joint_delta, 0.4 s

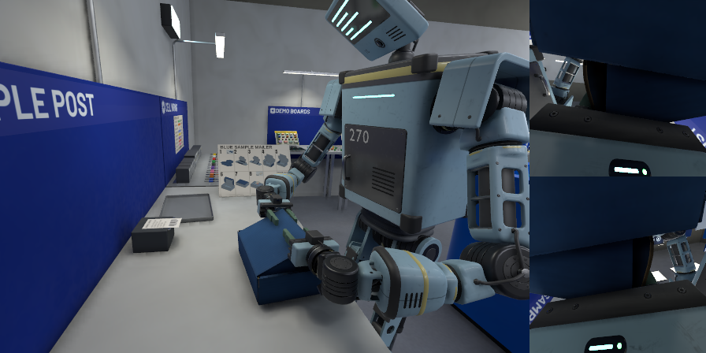R joints 20 31 -42 95 123 -50 82, 346 -22 135, 3 100 -4, -100 3 -6, 50. L joints 14 24 -24 92 115 -69 86, 351 67 137, -2 -100 -1, 100 -2 5, 51. Torso joints 518. Base. Camera 650 646 460, -32 -91 -25, -95 32 3

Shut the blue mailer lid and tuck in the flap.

R499548456549407573489509 L476535490552410548460509 B500500500
